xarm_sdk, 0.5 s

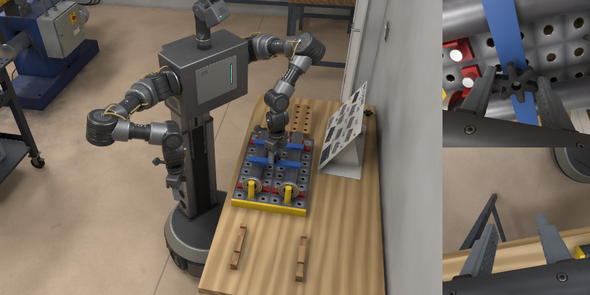R 377 -384 1016, 0 0 -100, -63 77 0, 46. L 450 60 999, 0 0 -100, -24 97 0, 47. Base. Camera 1458 -952 2238, -62 45 -64, 61 79 -3
right.set_servo_cartesian([377.4, -383.6, 1016.4, -179.9, 0.1, -140.6])
right.set_gripper_position(352)
left.set_servo_cartesian([450.4, 60.0, 999.2, 179.8, 0.1, -166.3])
left.set_gripper_position(362)
base.move(0.0, 0.0, 0.0)

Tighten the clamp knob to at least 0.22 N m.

right.set_servo_cartesian([376.7, -383.5, 1016.7, -179.9, 0.2, -140.6])
left.set_servo_cartesian([449.8, 59.4, 1000.9, 180.3, 0.1, -166.4])
left.set_gripper_position(478)
base.move(-0.2, 0.0, 0.0)
